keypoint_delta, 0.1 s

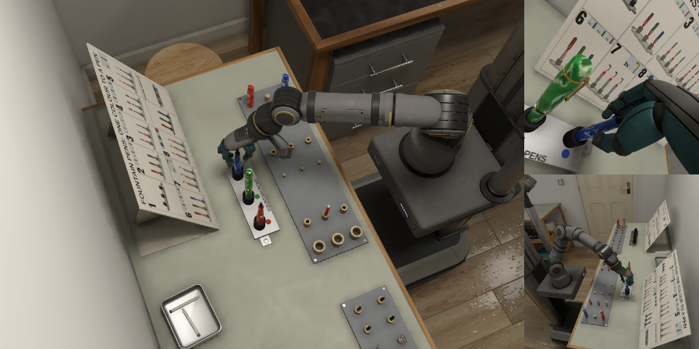R -18 1187 608, 2 100 1, -100 2 -9, 21, tips 13 23 104, 18 56 106, 3 56 105. Base. Camera 2148, 3 90 43, 100 -3 0

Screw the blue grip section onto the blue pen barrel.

R501495501493502522501500476t500500500i500500499m500501500 B500500500
